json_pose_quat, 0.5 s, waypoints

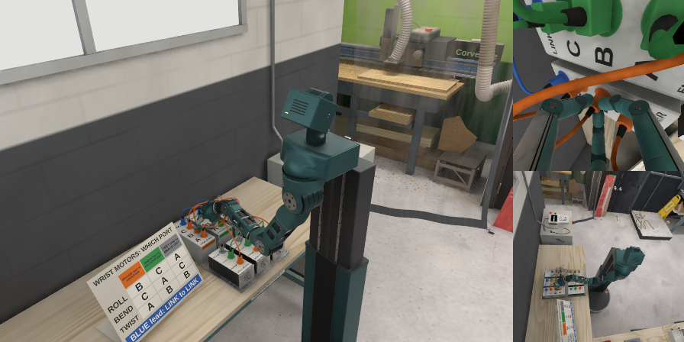R 152 -598 139, 43 -44 -79, 33 89 -32, 13, tips 0 -17 152, 8 5 148, -15 9 152. Base. Camera 852 757 1252, -54 -69 -48, -78 62 -2
{"arm": {"position": [0.152, -0.598, 0.139], "rotation": [0.255, 0.121, 0.938, -0.201], "gripper": 0.013, "thumb": [0.000, -0.017, 0.152], "index": [0.008, 0.005, 0.148], "middle": [-0.015, 0.009, 0.152]}, "base": [0.000, 0.000, 0.000]}

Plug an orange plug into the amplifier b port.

{"arm": {"position": [0.153, -0.599, 0.143], "rotation": [0.256, 0.121, 0.938, -0.202], "gripper": 0.000, "thumb": [-0.001, -0.001, 0.144], "index": [-0.002, 0.000, 0.142], "middle": [0.004, -0.005, 0.140]}, "base": [0.000, 0.000, 0.001]}
